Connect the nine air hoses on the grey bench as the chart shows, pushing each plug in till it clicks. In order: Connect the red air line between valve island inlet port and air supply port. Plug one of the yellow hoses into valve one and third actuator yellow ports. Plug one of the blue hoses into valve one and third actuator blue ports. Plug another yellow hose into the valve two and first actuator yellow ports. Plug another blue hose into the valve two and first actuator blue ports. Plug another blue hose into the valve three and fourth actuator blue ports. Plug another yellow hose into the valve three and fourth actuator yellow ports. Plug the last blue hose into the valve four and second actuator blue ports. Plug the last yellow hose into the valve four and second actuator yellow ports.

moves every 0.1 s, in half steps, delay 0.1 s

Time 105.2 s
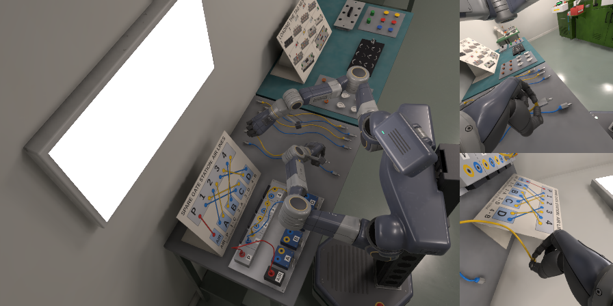C557 R484863508441576527443484420000t515535624i516557625m506544566r490541560l479541554e597836549 L556887484530595499453514413000t517465607i519445608m507455563r490457556l478458551e520819390

R564498466478512489500i500495499 L470418447532510513500t501489494i502510494
R569502473478512489500e543498500 L470420447532508513500t501487493i502511494
R557502469478512487500i501493498e531492500 L470422447530506514500t502486492i503512493
R537502457478512487500t500506498i501493498m500500499l500500499e502490498 L468424445529506516500t502485491i502513492
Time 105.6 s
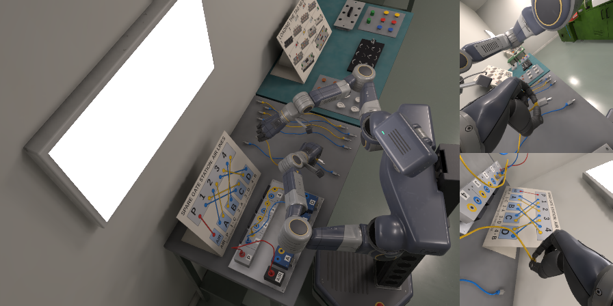C557 R497863499449584519434476429000t515536624i516558626m506544566r490541559l479541554e605835550 L549869473520596521445529422000t517465607i520445608m507455563r489457556l478458551e519814368

R509502443476512487500e468486498 L466438436529504518500
R487500432476514485500i501494498e439482498 L464452427527502520500t503486492
R474498425477514483500 L457470418527500520500
R467496420477512483500 L455486409526500522500
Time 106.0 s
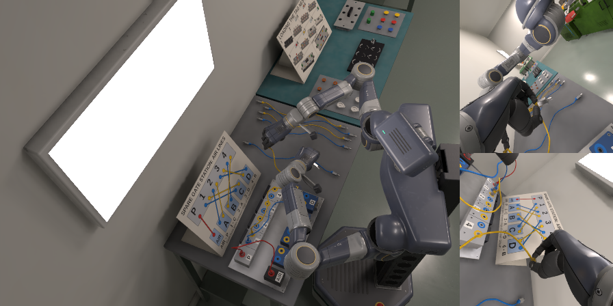C557 R500864488460591508425472440000t515536624i516557626m506544566r490542559l478541553e600832549 L541855461507591541438537430000t516464606i519445607m507455563r489457556l478458551e523815346

R465496420477512483500 L456494403524500525500
R465494420477514483500e409488474 L457496402521500527500
R467492422475514481500e415486469 L457496402521498527500
R467492422475512481500e414492460 L459496402519498528500e573566421
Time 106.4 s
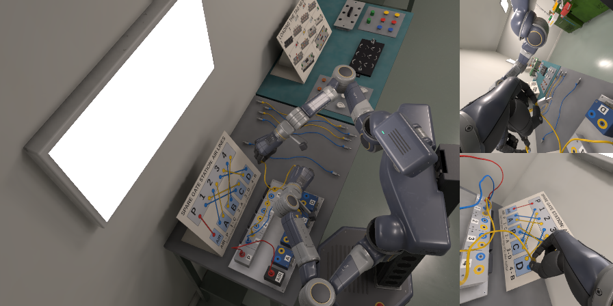C557 R493864470473596495416473453000t515536624i516557626m506544566r490542559l478540553e580830545 L530852441491581557432537437000t517464606i519445607m507455563r489457556l478458551e533825323

R465492422476512479500e419498457 L459494400518498530500
R464492423476512479500e422502452 L459494400518498530500
R466492424476510479500e430506451 L459492402516500532500
R470496427476510479500e440506453 L460494404516500532500
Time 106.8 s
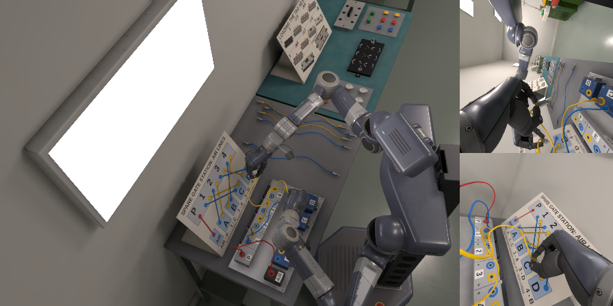C557 R486862452487597479408481465000t515536624i516557626m506544566r490542559l478540553e562829536 L520850419473567569425530441000t517464606i519445607m507455563r489457556l478458551e550840307

R479506433476512479500e448512455 L465506411516500530500
R492516439476512477500e462520466 L469522422516500530500
R508534449476510479500e474534476 L477546440516502530500
R521548457478510479500e488540489 L484566456517504528500e523542509
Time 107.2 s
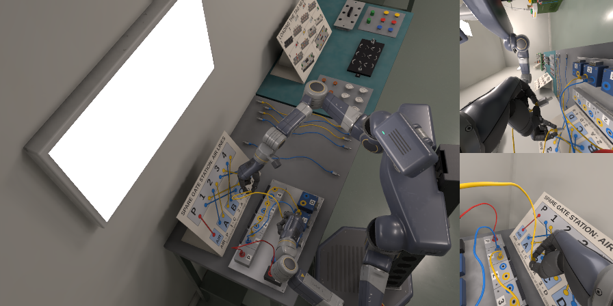C557 R481863436502593462403492476000t515536624i516557626m506544566r490542559l478540553e551831527 L511851400458549577419519444000t517464606i519445607m507455563r489457556l478458551e565854303

R527556467479510482500e497542495 L491582472518504524500e540584522
R527560475482508486500e502546500 L496588481516502522500t502488494i502511494e537600538
R524554482487506491500e504538501 L498576489511502515500t502489495i502510495
R516544489491506494500 L499562494506502509500t502488494i502511494
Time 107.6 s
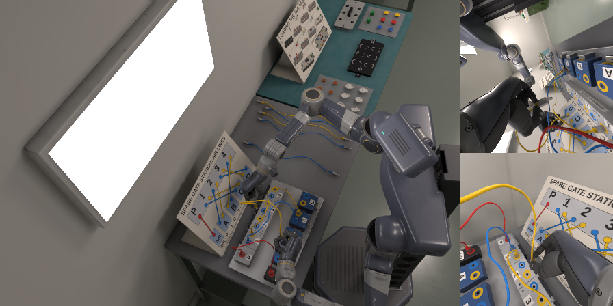C557 R486875428511585448401502483000t515536624i516557626m506544566r490542559l478540553e550840525 L508867393453529583415511448000t517464606i519445607m507455563r489457556l478458551e575872307

R509530494 L500538498t503486492i501513492
R504518499 L502520500500502502500t502490495i501509495m500499499
R504508501500500500500 L502508500t502491496i502508496
Lt501493497i500506497
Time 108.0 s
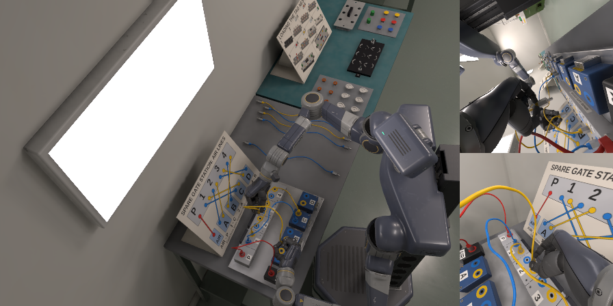C557 R488882426512582444401505486000t515536624i516557626m506544566r490542559l478540553e550845525 L508876392453524585414509450000t517464606i520445608m507455563r489457556l478458551e577878310

Lt502493496
Li500507496
hold
hold
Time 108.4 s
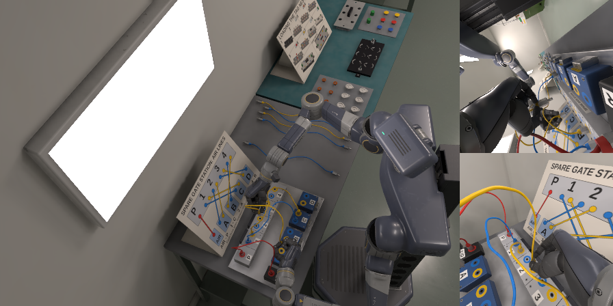C557 R488883426512582444401505486000t515536624i516557626m506544566r490542559l478541553e550845525 L508877392453525585414508450000t517464607i519445608m507454562r489457556l478458551e577878310

R501500504 L504500503
L503500505
hold
L502498502
